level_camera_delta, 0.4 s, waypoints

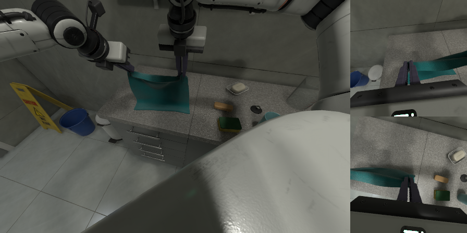R 27 258 424, 6 94 33, 99 0 -17, 6. L -187 256 453, 12 73 68, 99 0 -17, 7. Camera 477, 0 79 62, 100 0 0

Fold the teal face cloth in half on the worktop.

R511576565501500500499 L511576565503500500498
